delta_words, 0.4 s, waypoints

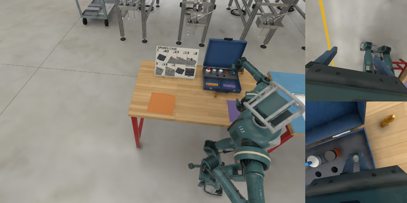R 831 1215 1326, 5 97 25, 97 0 -23, 16. L 284 1055 286, 0 100 0, 31 0 95, 110. Base. Camera 1272, 0 79 62, 100 0 0

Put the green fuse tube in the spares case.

R left 1 down 4 close 5 L right 0 B501500500
